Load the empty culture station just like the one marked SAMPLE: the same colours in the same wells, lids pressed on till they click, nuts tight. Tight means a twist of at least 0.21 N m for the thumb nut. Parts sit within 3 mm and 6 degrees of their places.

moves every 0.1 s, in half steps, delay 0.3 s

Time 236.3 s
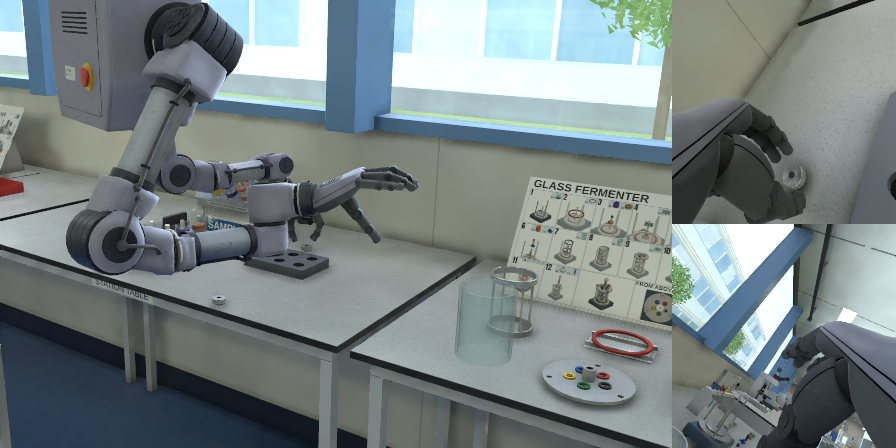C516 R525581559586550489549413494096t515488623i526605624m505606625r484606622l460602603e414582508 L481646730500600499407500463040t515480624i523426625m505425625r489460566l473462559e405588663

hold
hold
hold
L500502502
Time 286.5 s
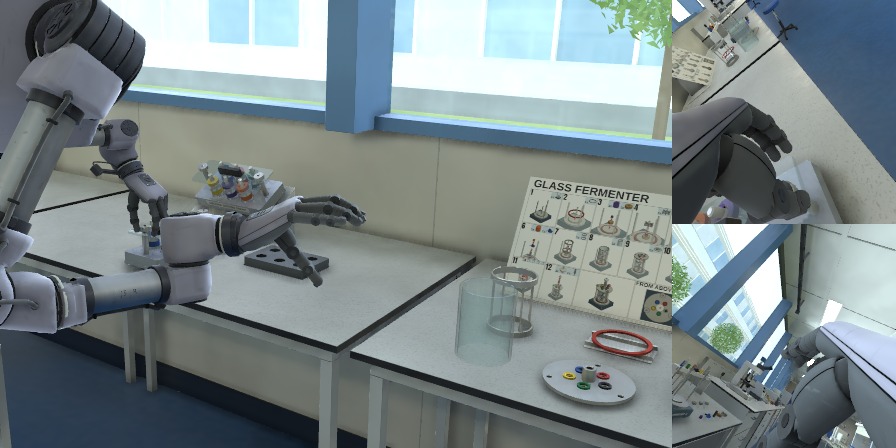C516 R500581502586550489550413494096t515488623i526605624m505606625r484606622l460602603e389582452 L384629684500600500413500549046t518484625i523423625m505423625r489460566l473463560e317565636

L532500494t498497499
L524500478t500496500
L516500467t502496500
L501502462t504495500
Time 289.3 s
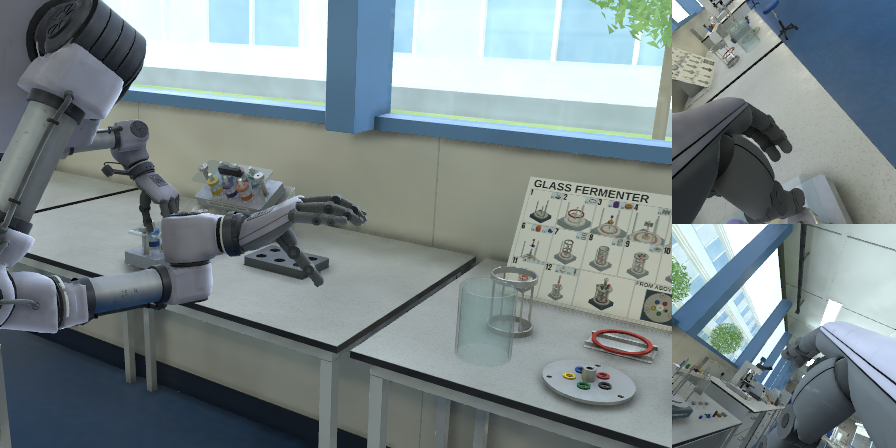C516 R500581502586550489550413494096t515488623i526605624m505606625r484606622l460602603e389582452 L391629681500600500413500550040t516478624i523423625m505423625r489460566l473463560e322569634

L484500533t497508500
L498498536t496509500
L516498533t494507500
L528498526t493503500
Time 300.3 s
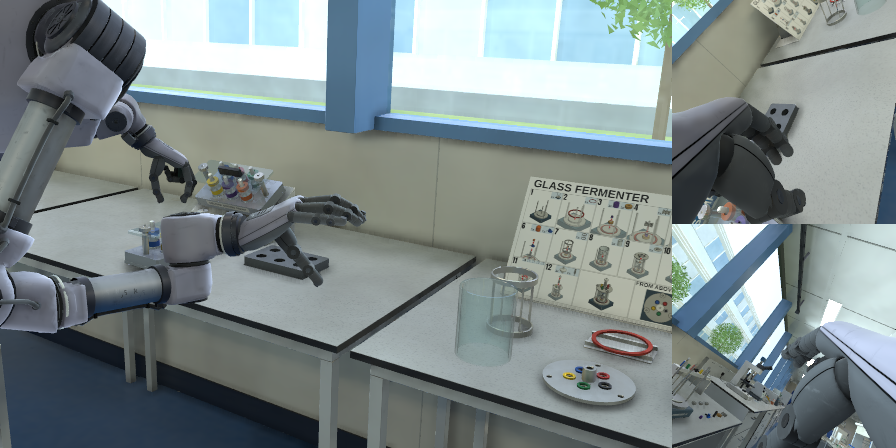C516 R500581503586550489550413494096t515488623i526605624m505606625r484606622l460602603e389582452 L406602657500600500404500471036t515479624i523428626m505428625r489460566l473462559e309572622

hold
hold
hold
hold
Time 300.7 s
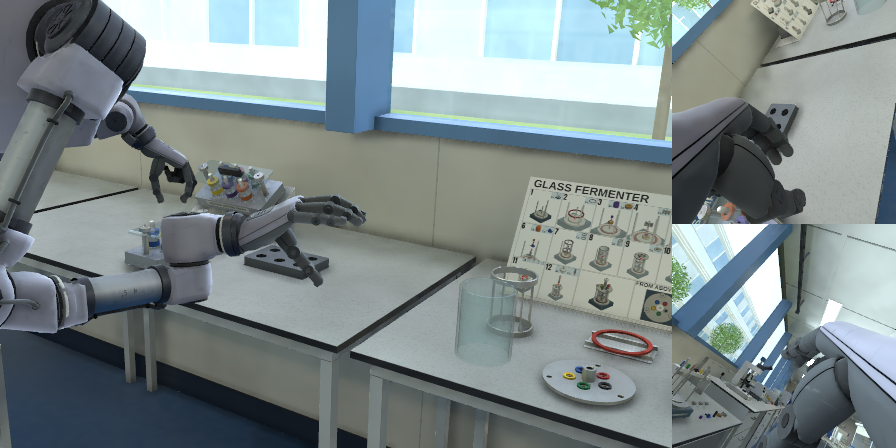C516 R500581503586550489550413494096t515488623i526605624m505606625r484606622l460602603e389582452 L406602657500600500404500471036t515479624i523428626m505428625r489460566l473462559e309572622

hold
hold
hold
hold
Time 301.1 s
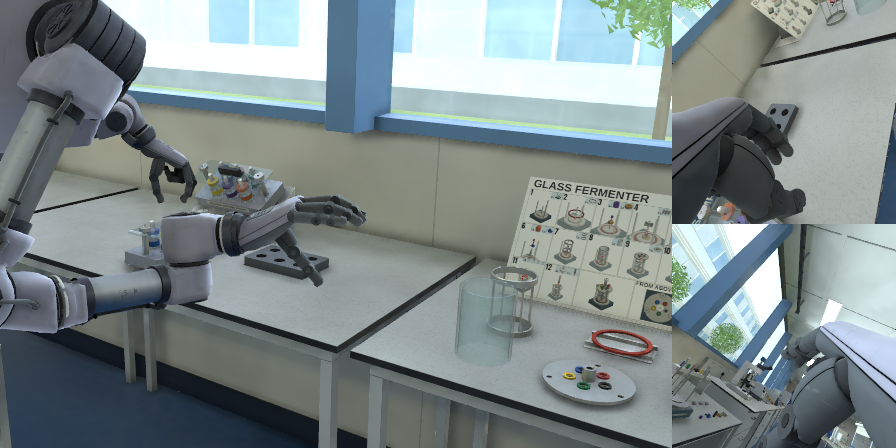C516 R500581503586550489550413494096t515488623i526605624m505606625r484606622l460602603e389582452 L406602657500600500404500471036t515479624i523428626m505428625r489460566l473462559e309572622

done
